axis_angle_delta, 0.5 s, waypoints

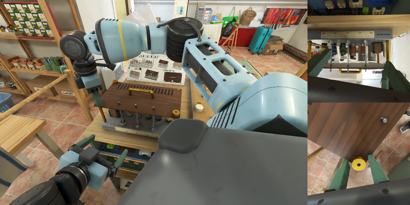R 570 -266 1006, 0 0 -100, -93 35 0, 39. L 411 -170 955, 33 -83 -45, 94 26 20, 110. Base. Head -55 40. Camera 160 -70 1327, 44 -63 -64, -82 -57 0

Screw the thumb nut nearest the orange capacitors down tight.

right position: 0.0 0.0 0.0; rotation: -0.11 -0.21 -0.97 0.1; gripper: 3.3
base: 0.0 0.0 0.0
head: 0.1 0.0
